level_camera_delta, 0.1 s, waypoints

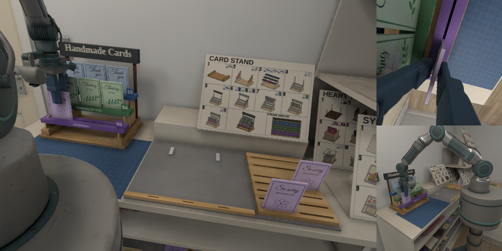R -474 319 776, 0 100 0, -13 0 -99, 13. Base. Camera 478, 4 45 89, 100 -8 0

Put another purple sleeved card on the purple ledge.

R500497497500500500500 B500499500
